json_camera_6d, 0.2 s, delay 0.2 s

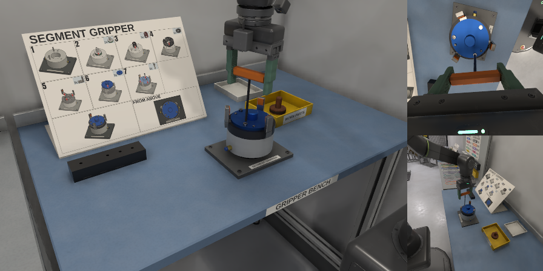R 95 -110 691, -1 86 51, 75 34 -56, 79. Base. Camera 459, 1 -86 -51
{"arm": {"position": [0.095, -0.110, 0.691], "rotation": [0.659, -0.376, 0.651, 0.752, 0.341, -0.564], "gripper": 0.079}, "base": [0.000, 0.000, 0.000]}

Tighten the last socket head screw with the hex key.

{"arm": {"position": [0.102, -0.123, 0.688], "rotation": [-0.050, -0.510, 0.859, 0.999, -0.013, 0.050], "gripper": 0.070}, "base": [0.000, 0.000, 0.000]}
